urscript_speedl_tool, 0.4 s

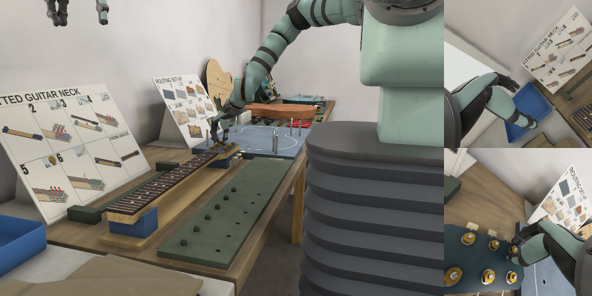R -5 271 1210, 0 100 1, -67 0 74, 21, tips 13 23 105, 20 56 106, 5 56 105. L -226 -60 631, 0 100 0, 94 0 -34, 70, tips 12 2 105, 18 -80 105, 3 -81 105. Base. Camera 329, 0 24 97, 100 0 0

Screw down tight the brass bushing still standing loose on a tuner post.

speedl(in_tool([0.001, 0.003, 0.001, 0.00, 0.00, -1.71]), a=5) # right
rq_move(190) # right
set_thumb([0.000, 0.000, 0.000]) # right
set_index([0.000, 0.000, 0.000]) # right
set_middle([0.000, 0.000, 0.000]) # right
speedl(in_tool([0.001, -0.001, 0.000, 0.00, 0.00, 0.00]), a=5) # left
rq_move(34) # left
set_thumb([0.000, 0.000, 0.000]) # left
set_index([0.000, 0.000, 0.000]) # left
set_middle([0.000, 0.000, 0.000]) # left
set_base([0.000, 0.000, 0.000])
